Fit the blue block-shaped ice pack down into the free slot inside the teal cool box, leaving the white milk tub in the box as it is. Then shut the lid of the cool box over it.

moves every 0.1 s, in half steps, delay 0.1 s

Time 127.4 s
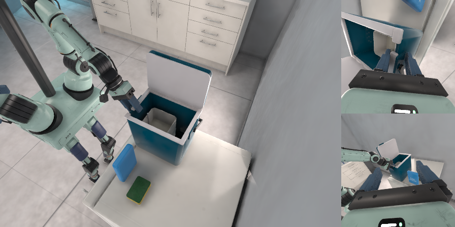C553 R388606337596513523522506403094e284613380 L467666380550583475427556538042e383586435

L489496504496500497514
L497496502496500497513
hold
hold
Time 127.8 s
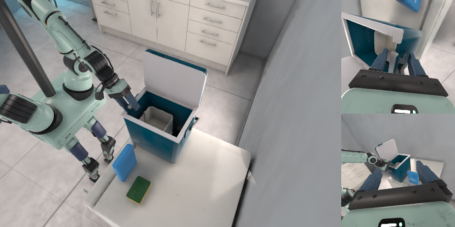C553 R388606337596513523522506403094e284613380 L464666381551582474427557538055e380585438

L498496501
L490468506
L477436508500498500505
L470414496502500503500e471498535
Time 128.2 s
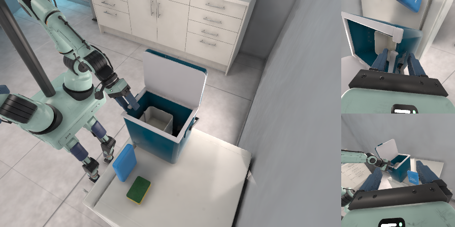C553 R388606337596513523522506403094e284613380 L463665382551582474427557538055e379585439

L472414475506500510500e491500512
L484442435511500519500
L494472400516498528500
L497498373519498533500
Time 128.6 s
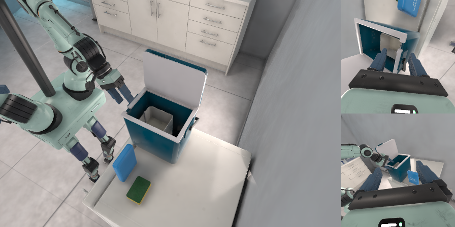C553 R388606337597513523522506403094e284613380 L459651379547585475425553539060e376585441

L497508364519500538500
L496520367519500538500
L497528380515500535500
L498528419512500525500
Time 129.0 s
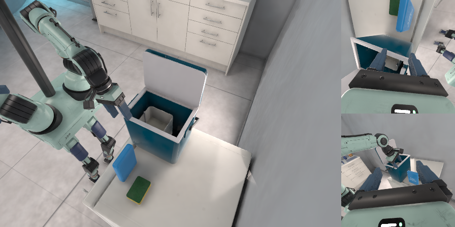C553 R388606337597513523522506403094e284613380 L459651357529595486416532543060e388592419

L499518457
hold
hold
hold
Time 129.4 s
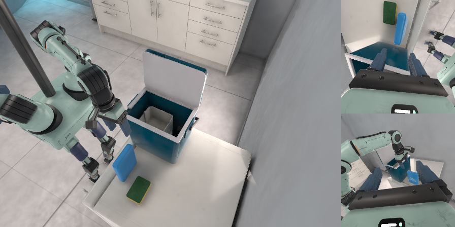C553 R388606337597513523522506403094e284613380 L458655347518598491412520544060e397600407

L500520472503500510500
L501544444509500520500
L500566427514500529500
L499570429515500531500
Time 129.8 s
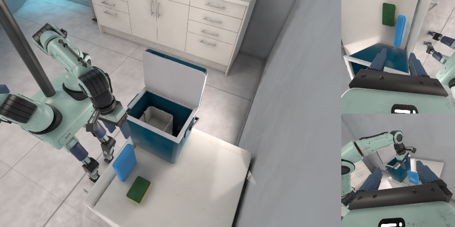C553 R388606337597513523522506403094e284613380 L458657343514599493412516544060e400604403

L497552454510500522500
hold
hold
hold
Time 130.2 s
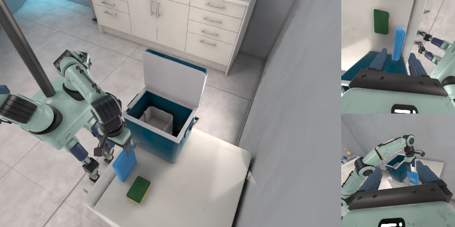C553 R388606337597513523522506403094e284613380 L458667334500600500411500545060e413619393

hold
hold
L502500499
L502512499
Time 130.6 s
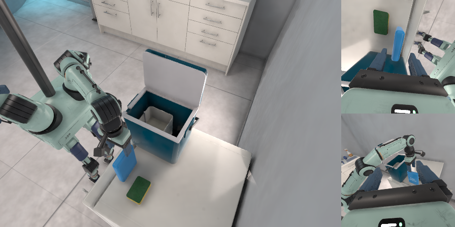C553 R388606337597513523522506403094e284613380 L458667334500600500411500545060e413619393

L501534497
L501554497
L501562497500502500500
L501560497
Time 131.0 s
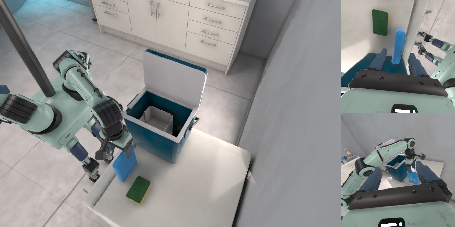C553 R388606337597513523522506403094e284613380 L458672334500600499411500545060e412620393

L501558497
L501548497
hold
L500512500500500500460
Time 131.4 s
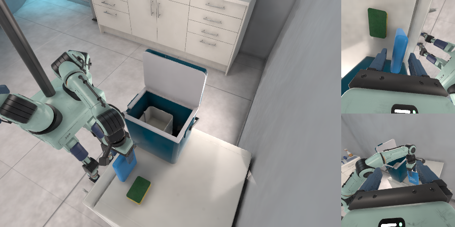C553 R388606337597513523522506403094e284613380 L458682333500600500411500545060e411620392

L500502500500500500460
L501500502500500500460
L500500500500500500471
hold
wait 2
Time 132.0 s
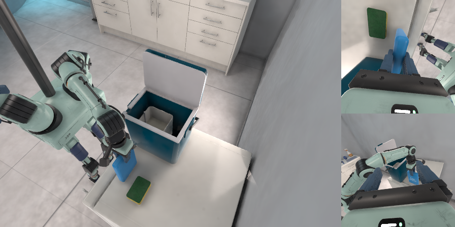C553 R388606337597513523522506403094e284613380 L458682333500600500411500545030e410621391

hold
L495464503498500497500
L490426506496500493500
L483386507493500488500
L482368508491500484500
L484362509491502480500
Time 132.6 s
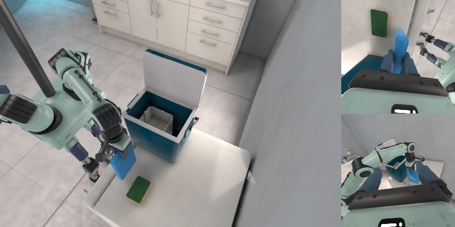C553 R388606337596513523522506403094e284613380 L457673334503600498411504546030e408616394

L489358509489502476500e460452531
L492354509488502475500
L497350511484502472500
L498348513484502472500
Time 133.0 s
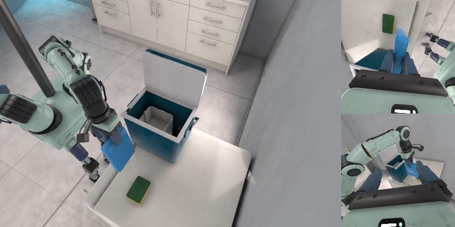C553 R388606337596513523522506403094e284613380 L455650335516598492413518546030e402608399

L501352518484502472500
L521370537486500476500
L547398554489500481500
L577438571493500488500
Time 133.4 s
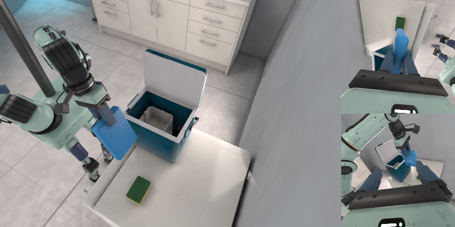C553 R388606337596513523522506403094e284613380 L455626338531594484417535544030e399602405

L593472581
L601496581
L601504581
L598504580
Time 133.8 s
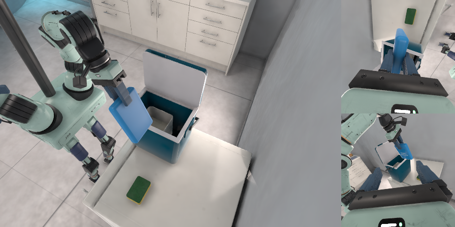C553 R388606337596513523522506403094e284613380 L469618351535592481419540543030e403598413

L598504585
L600504584
L594502578
L567500554
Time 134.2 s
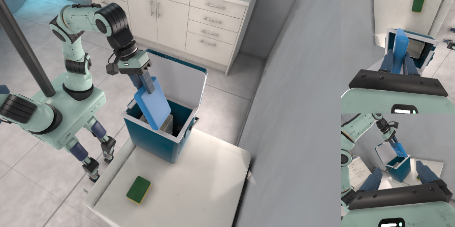C553 R388606337597513523522506403094e284613380 L486620365535592481419540543030e411597419

hold
hold
hold
L497498499499500498500
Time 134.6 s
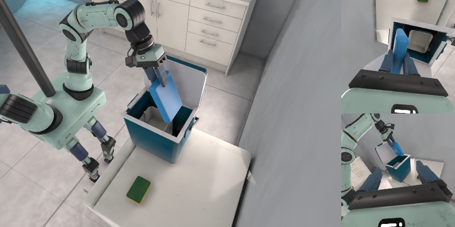C553 R388606337596513523522506403094e284613380 L494620372535592481419540543030e417598421

hold
L506516499e493500492
L518548495501500502500e501508486
L529580491503500505500e512518477
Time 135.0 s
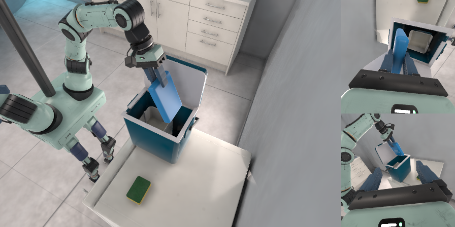C553 R388606337596513523522506403094e284613380 L494620372536591481419541543030e416597421

L533598489506500510500e529528474
L534598488508500514500e541538470
L531594485509500516500e550546467
L529590486510500517500e555554467
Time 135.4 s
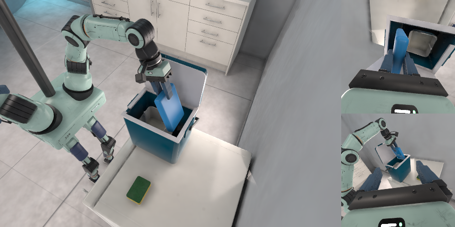C553 R388606337597513523522506403094e284613380 L499635370531594483417535544030e420602417

L529588486509500516500e557560470
L527586487509500516500e559564474
L525580488508500514500
L521576488507500512500
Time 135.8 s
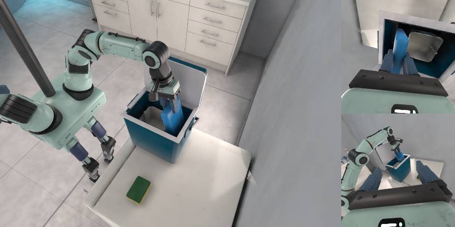C553 R388606337597513523522506403094e284613380 L504651368521597489414524546030e429612412

L518570492506500510500
L513566495505500509500
L510558497504500507500
L505550497503500505500
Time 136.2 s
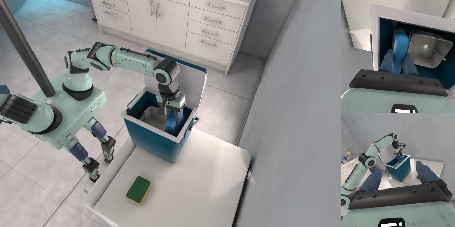C553 R388606337597513523522506403094e284613380 L508664366514599493413516547030e437622409

L505544497503500505500
L503538496503500505500
L503532498
L502528499501500502500
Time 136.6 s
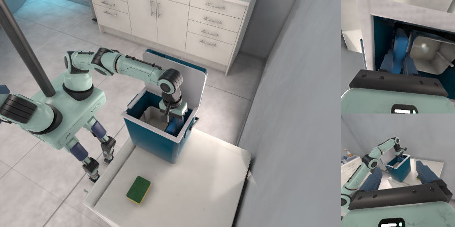C553 R388606337597513523522506403094e284613380 L509672366510599494413512547030e440627408

L502524499501500502500
L499518498
hold
hold
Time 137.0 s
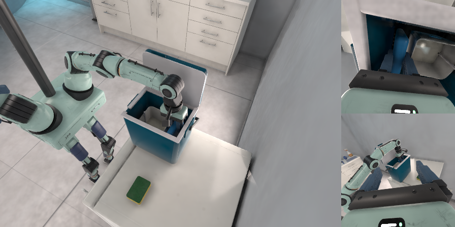C553 R388606337597513523522506403094e284613380 L509677365509600495412510547030e441629407

L502496499
L502500499500500500515
L503500498500500500508
L503502501
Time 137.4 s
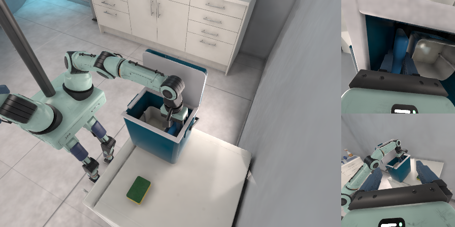C553 R388606337597513523522506403094e284613380 L509677365509599495412510547041e441629407

hold
hold
hold
hold
